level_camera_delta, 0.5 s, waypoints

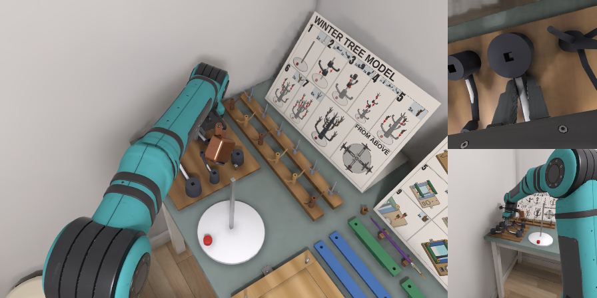R -73 908 704, -16 98 6, 85 11 52, 14. Base. Camera 925, 0 81 58, 100 0 0

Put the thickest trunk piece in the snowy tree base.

R501462496501497500486 B500500500
